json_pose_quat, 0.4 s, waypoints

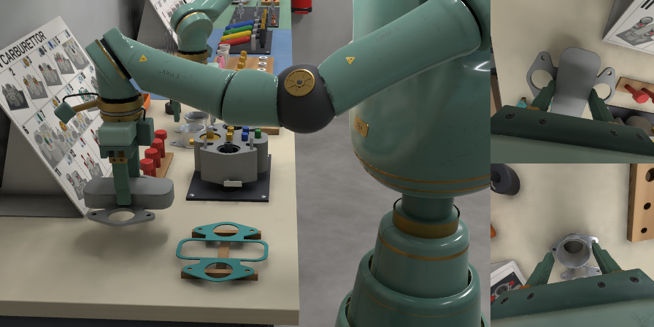R 397 -367 39, 0 0 -100, -96 28 0, 72. L 569 68 84, -1 0 -100, -28 -96 0, 60. Base. Camera 590 1008 529, -20 -89 -40, -98 22 -1
{"right": {"position": [0.397, -0.367, 0.039], "rotation": [0.001, -0.602, 0.798, 0.000], "gripper": 0.072}, "left": {"position": [0.569, 0.068, 0.084], "rotation": [0.001, 0.990, -0.143, -0.006], "gripper": 0.060}, "base": [0.000, 0.000, 0.000]}

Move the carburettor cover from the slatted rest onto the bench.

{"right": {"position": [0.397, -0.368, 0.039]}, "left": {"position": [0.577, 0.076, 0.033], "rotation": [0.000, 0.990, -0.143, 0.000], "gripper": 0.054}}
